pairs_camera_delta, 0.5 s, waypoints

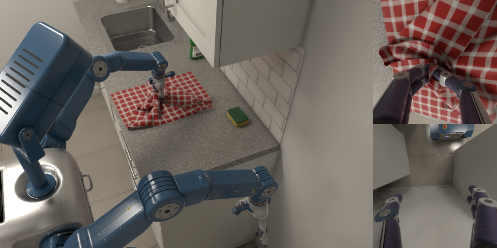R 220 329 1179, 1 69 72, -38 -66 65, 126, tips 0 -75 146, 12 74 147, -12 74 147. L -133 -148 1720, -4 51 86, 38 81 -46, 0, tips 0 5 142, 12 -8 144, -12 -7 145. Camera 2095, -2 -69 -72

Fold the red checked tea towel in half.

R: position x=+0 y=+0 z=+0 rotation rx=+0.1 ry=+0.1 rz=-0.1 | L: position x=-9 y=-16 z=-17 rotation rx=+0.1 ry=-1.2 rz=-2.2 thumb thumb_x=+0 thumb_y=-8 thumb_z=-4 index index_x=+0 index_y=+7 index_z=-3 middle middle_x=+0 middle_y=+8 middle_z=-3
